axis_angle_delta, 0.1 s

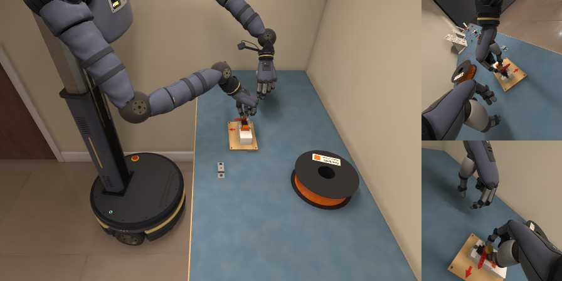R 566 -37 86, 0 0 -100, 98 18 0, 0, tips 5 37 124, 23 56 125, 6 45 70, -10 41 63, -22 40 57. L 619 93 102, 0 0 -100, -11 99 0, 26, tips 15 -27 125, 24 -67 126, 7 -68 125, -10 -40 66, -22 -39 59. Base. Camera 533 -863 729, -9 72 -69, 99 13 1

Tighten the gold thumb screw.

right position: 0.0 -0.1 0.0; rotation: -0.60 0.12 -0.79 0.1; gripper: 0.0; thumb: 1.2 0.5 -0.2; index: -0.5 -0.6 -0.3; middle: 0.0 0.0 -0.1; ring: 0.0 0.0 0.0; little: 0.0 0.0 0.0
left position: 0.0 0.0 0.0; thumb: 0.0 0.1 0.0; index: 0.0 0.0 0.0; middle: 0.0 0.0 0.0; ring: 0.0 0.0 0.0; little: 0.0 0.0 0.0
base: 0.0 0.0 0.0
